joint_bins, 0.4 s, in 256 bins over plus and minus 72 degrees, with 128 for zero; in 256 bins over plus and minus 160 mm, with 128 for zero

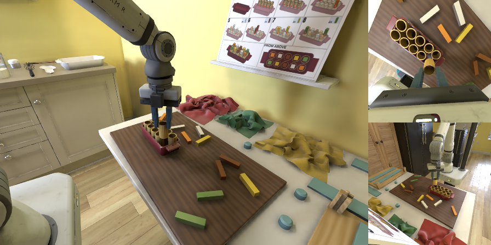R joints -16 8 119 1 53 -35, 456 114 130, 0 1 -100, 77 -64 0, 30. Torso joints 405. Camera 285 -316 404, 43 75 -51, 87 -50 1

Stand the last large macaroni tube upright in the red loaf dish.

128 129 130 128 125 129 60 128
